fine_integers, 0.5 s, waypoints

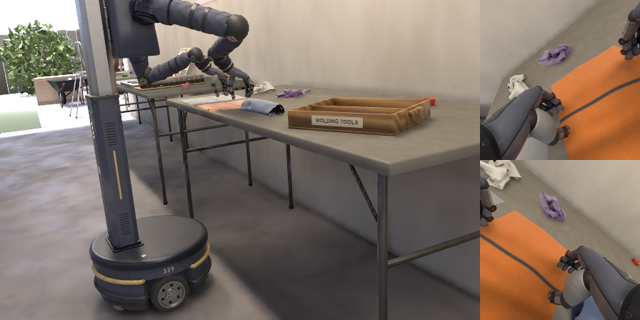R 463 -114 853, 2 6 -100, 100 -3 2, 50, tips 15 14 124, 21 80 125, 4 80 125, -12 80 122, -28 83 109. L 467 87 847, 1 -6 -100, -100 4 -1, 31, tips 15 -24 124, 21 -70 125, 4 -70 125, -12 -70 121, -27 -72 109. Base. Camera -468 -1959 1086, 43 87 -25, 89 -46 -8
46282,-11371,85321,-22383,-21667,-868,5041,1500,1422,12445,2108,7953,12545,428,7974,12543,-1234,7991,12152,-2806,8256,10943,46663,8687,84724,21535,-22360,859,3129,1465,-2375,12434,2072,-7023,12546,364,-6984,12515,-1225,-6996,12146,-2721,-7202,10943,0,0,0

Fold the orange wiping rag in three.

52964,-11650,82882,-22309,-21593,-758,5771,1499,1038,12439,2108,8353,12545,428,8374,12543,-1233,8388,12150,-2740,8613,10939,53723,8620,82351,21547,-22167,720,5790,1459,-1042,12437,2076,-8279,12552,362,-8353,12520,-1229,-8396,12149,-2752,-8520,10953,-3,0,-1
